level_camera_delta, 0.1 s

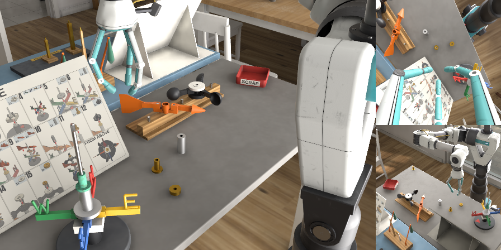R -145 448 833, 0 100 0, -22 0 -97, 36, tips 0 -25 199, 21 12 200, -21 12 200. Base. Camera 1462, 0 55 83, 100 0 0

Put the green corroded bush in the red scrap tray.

R477464418499500500500t500500500i500500500m500500500 B500500500
